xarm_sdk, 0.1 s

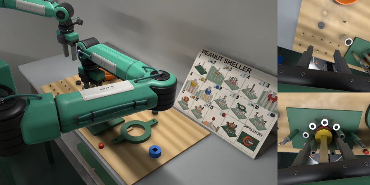R 489 -34 122, 0 0 -100, 5 -100 0, 64. L 569 223 190, 0 -1 -100, 1 -100 1, 51. Camera -71 -777 723, 63 55 -54, 66 -75 1
right.set_servo_cartesian([489.5, -33.6, 121.7, -180.0, 0.1, 3.1])
right.set_gripper_position(498)
left.set_servo_cartesian([568.5, 223.1, 190.2, 179.6, 0.2, 0.4])
left.set_gripper_position(392)

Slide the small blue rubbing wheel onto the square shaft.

right.set_servo_cartesian([489.7, -33.6, 125.4, -180.0, 0.0, 3.1])
right.set_gripper_position(460)
left.set_servo_cartesian([568.6, 222.9, 190.2, 179.6, 0.2, 0.4])
